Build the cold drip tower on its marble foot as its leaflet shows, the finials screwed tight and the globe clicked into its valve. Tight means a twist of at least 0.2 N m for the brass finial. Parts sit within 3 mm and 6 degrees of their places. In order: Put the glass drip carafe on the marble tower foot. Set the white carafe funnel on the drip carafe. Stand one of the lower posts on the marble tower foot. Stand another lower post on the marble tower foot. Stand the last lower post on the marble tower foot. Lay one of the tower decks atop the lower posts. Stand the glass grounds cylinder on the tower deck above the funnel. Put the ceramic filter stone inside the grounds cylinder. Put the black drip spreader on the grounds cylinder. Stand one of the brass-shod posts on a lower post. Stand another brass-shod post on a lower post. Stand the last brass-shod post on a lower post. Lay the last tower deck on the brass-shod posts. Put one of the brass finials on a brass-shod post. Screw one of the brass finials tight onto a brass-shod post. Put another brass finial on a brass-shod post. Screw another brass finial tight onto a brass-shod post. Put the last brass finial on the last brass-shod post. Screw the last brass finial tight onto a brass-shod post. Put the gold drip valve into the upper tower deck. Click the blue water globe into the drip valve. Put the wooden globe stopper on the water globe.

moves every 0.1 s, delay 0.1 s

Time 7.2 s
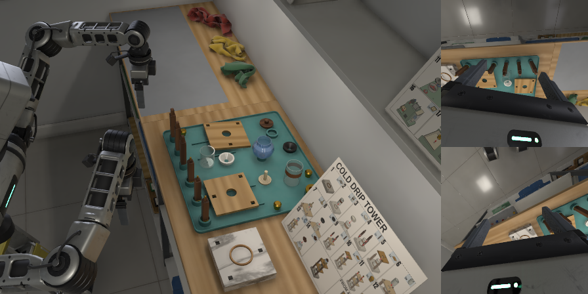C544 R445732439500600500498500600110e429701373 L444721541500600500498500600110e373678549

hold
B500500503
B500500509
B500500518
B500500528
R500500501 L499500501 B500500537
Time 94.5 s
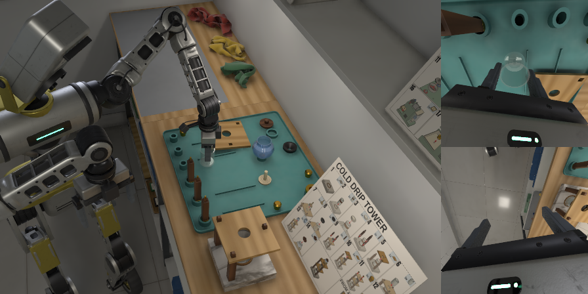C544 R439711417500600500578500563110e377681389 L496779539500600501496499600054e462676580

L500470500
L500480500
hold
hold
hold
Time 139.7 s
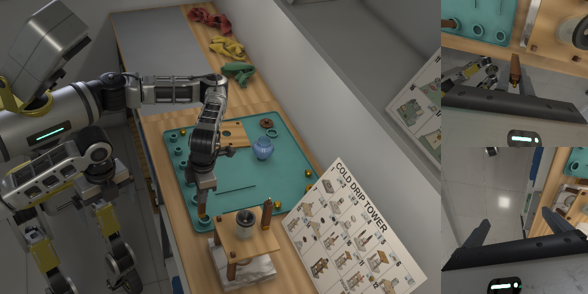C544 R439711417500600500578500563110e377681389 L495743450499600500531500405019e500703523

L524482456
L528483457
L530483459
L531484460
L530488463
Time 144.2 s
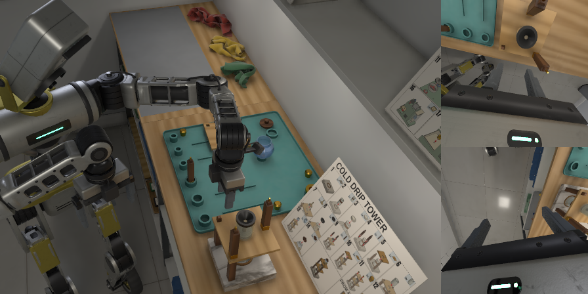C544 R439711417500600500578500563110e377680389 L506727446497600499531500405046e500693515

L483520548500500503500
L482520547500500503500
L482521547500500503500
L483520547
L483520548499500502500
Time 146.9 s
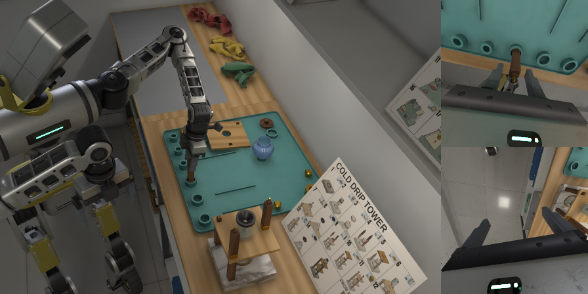C544 R439711417500600500578500563110e377680389 L481776517486599496531501405046e466696582

L500506500
hold
hold
L499500500500500500460
L499500500500500500460
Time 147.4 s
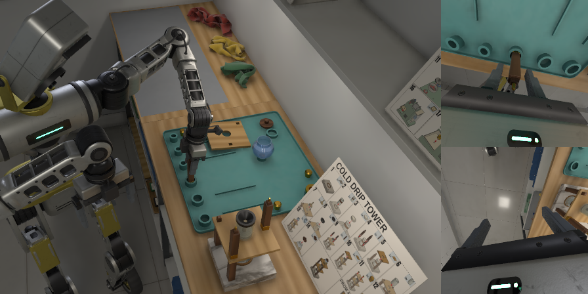C544 R439711417500600500578500563110e377680389 L481778517486599496531501405038e467696582

L500500501500500500463
hold
L500498500
L500493499
L500487500
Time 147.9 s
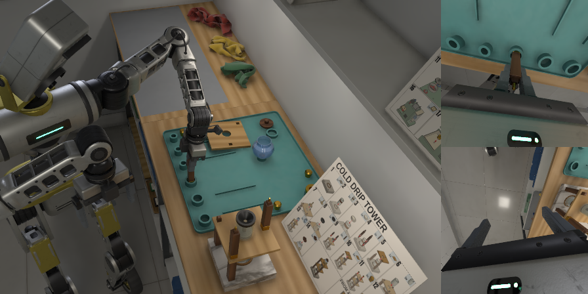C544 R439711417500600500578500563110e377680389 L481777517486599496531501405019e466696582

L500481500
L500478500
L500476500
L500477500
L500486500
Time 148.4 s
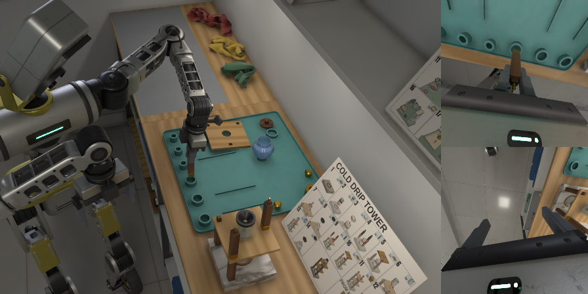C544 R439711417500600500578500563110e377680389 L481764517486599496531501405019e462696585

L500495500
hold
hold
L503495491
L507489480
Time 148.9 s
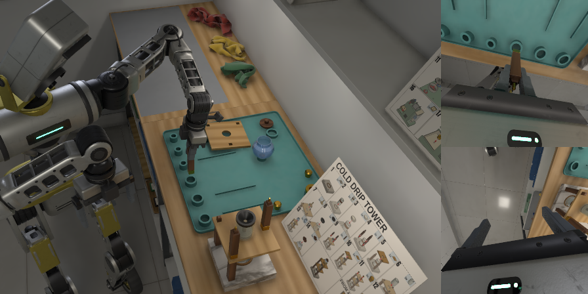C544 R439711417500600500578500563110e377680389 L482763516486599496531501405019e464696584

L512483468
L515480460
L516478455
L516478454
L517478455
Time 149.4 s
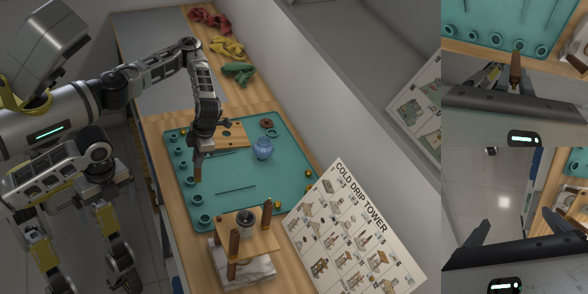C544 R439711417500600500578500563110e377680389 L489752494486599497531501405019e483699567

L517478455499499499500
Re500500500 L516478455e525498457
L516478455
L517478455
L516479455
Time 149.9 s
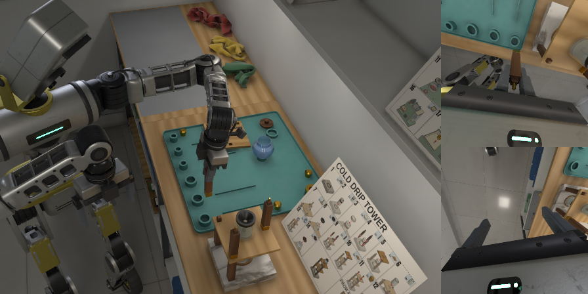C544 R439711417500600500578500563110e377680389 L499739467486599496531501405019e497699542

L516479455
L516482458
L511496470
L506508483
L503510494
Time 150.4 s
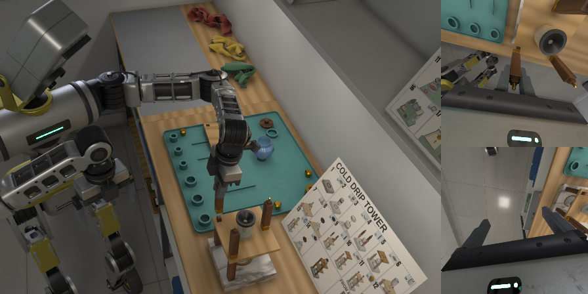C544 R439711417500600500578500563110e377680389 L505736451487599496531500405019e500697523

L501504499
hold
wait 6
L500501501
L499503501500501500500
L499505500
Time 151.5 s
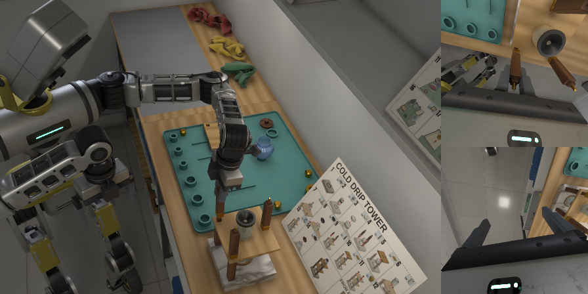C544 R439711417500600500578500563110e377680389 L505737451487599496531500405019e500698523

L500505500
L500505500
L500504500
L500504500
L500504500
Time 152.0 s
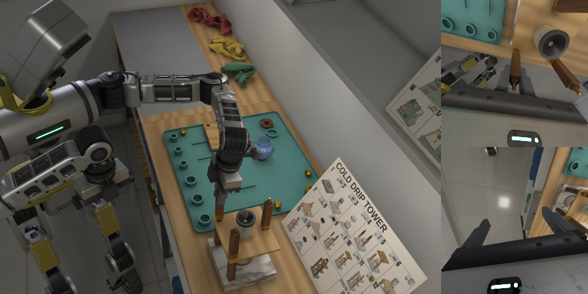C544 R439711417500600500578500563110e377680389 L505739451487599496531500405019e500699523

L500505500
L500505500
L500504500
L500504500
L500504500
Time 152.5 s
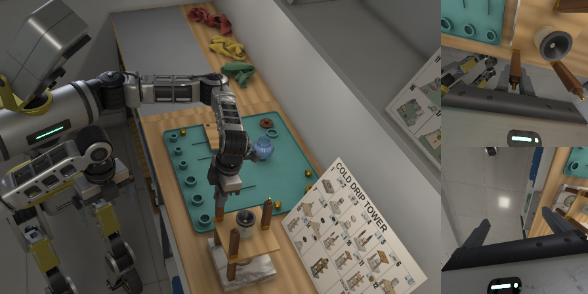C544 R439711417500600500578500563110e377680389 L505742451487599496531500405019e500700523

hold
hold
L500501500500500500517
hold
L500500500
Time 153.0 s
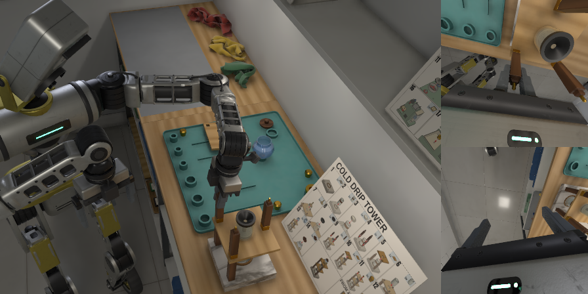C544 R439711417500600500578500563110e377680389 L505743451487599496531500405036e500700523

hold
hold
hold
L500491500
L500481500e500491498
L500475500e500489496
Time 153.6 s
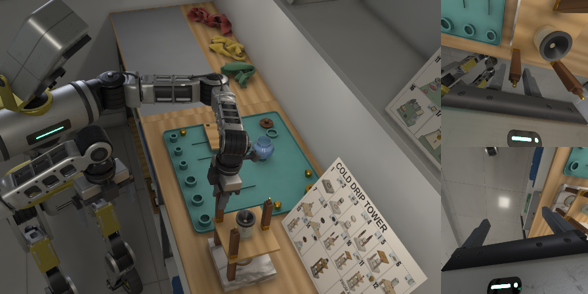C544 R439711417500600500578500563110e377680389 L505738451487599496531500405036e500698523

L500474501e500490496
L501474503500499501500e499489500
L503476509500497501500e499489504
L508491525500492500500
L514506539500487500539
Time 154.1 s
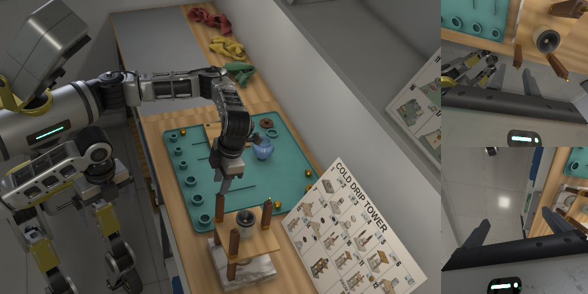C544 R439711417500600500578500563110e377680389 L506727456487599495536500407036e500694527

L517517547501484501500
L517520547501484501500
L516522546501485500500
L515521546501485500500
L515521547501484501500
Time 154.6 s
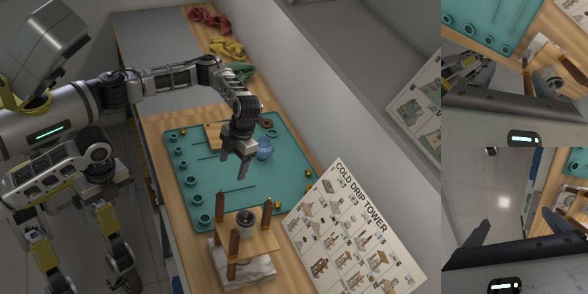C544 R439711417500600500578500563110e377680389 L516739484488599492564501423075e494699550

L515521547501484501500
L513521548501485501500
L512521548501485501500
L510521548501485500500
L509521548501484500500
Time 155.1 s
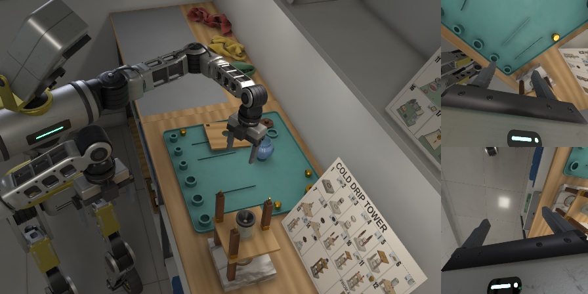C544 R439711417500600500578500563110e377680389 L523750510489599490584503445075e482699568

L507521548501484501500
L506521549500485501500e478500521
L505521549500485501500e478501520
L503521549501484500500e479500517
L502521549501484500500
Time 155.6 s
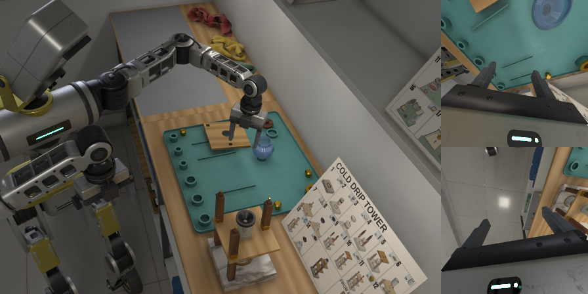C544 R439711417500600500578500563110e377680389 L526762537491599488596505472075e470699579

L500521549500485501500
L499521549500485501500
L498521549501484501500
L498521549500484501500
L498521549500485501500
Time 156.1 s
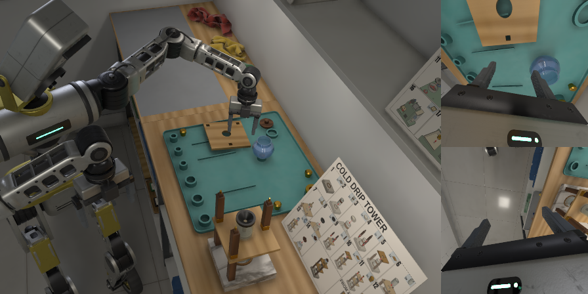C544 R439711417500600500578500563110e377680389 L526772561493599485600507499075e462698585

L499521549500485500500e493508505
L499521545500485500500
L499521533500488501500
L499519519501492500500
L500512508501496500500
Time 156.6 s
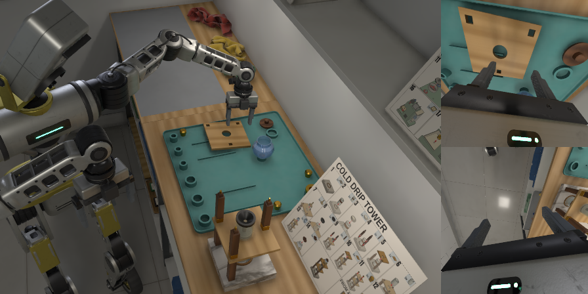C544 R439712417500600500578500563110e377680389 L525784581496599484597508523075e461702585

hold
hold
hold
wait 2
L500500499
hold
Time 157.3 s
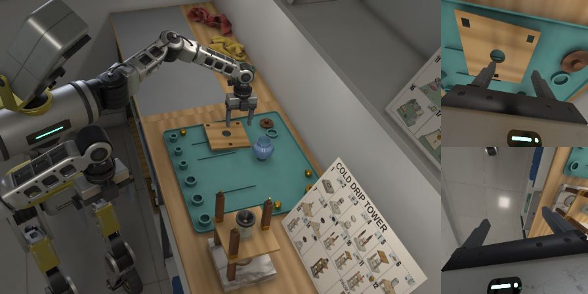C544 R439711417500600500578500563110e377680389 L525785581496599484597508523075e461702585

hold
hold
L501508500500499500500
L501517501
L501520500
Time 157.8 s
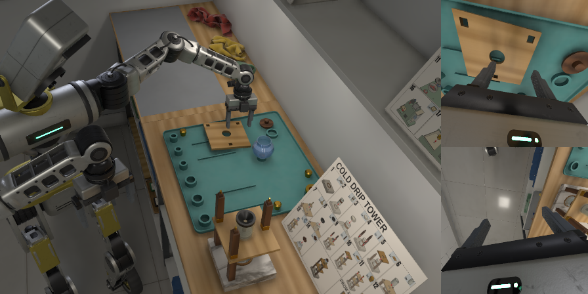C544 R439711417500600500578500563110e377680389 L525788581496599484597508524075e463703584

L500518501
L500514500
L500511500
hold
hold
